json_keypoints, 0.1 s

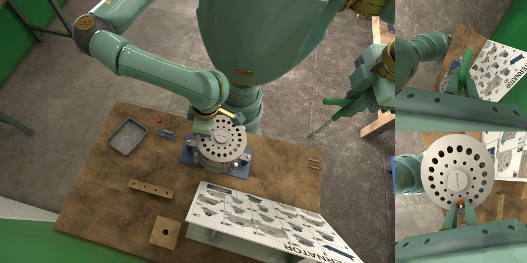R 402 -75 969, 0 0 -100, 99 11 0, 18. L 359 219 1171, 0 -1 -100, 97 23 0, 14. Base. Camera 675 -20 1574, -40 -11 -91, -28 96 0
{"right": {"points": [402.3, -75.3, 1089.1, 383.4, -77.4, 969.1, 421.1, -73.2, 969.1]}, "left": {"points": [359.1, 219.4, 1290.6, 375.7, 222.5, 1170.6, 342.5, 214.8, 1170.6]}, "base": [0.0, 0.0, 0.000]}

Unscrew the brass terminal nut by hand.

{"right": {"points": [402.8, -75.6, 1088.9, 383.6, -76.7, 968.9, 421.5, -74.7, 968.8]}, "left": {"points": [358.9, 219.2, 1291.2, 368.7, 220.7, 1171.2, 349.2, 216.2, 1171.2]}, "base": [0.0, -0.1, 0.000]}
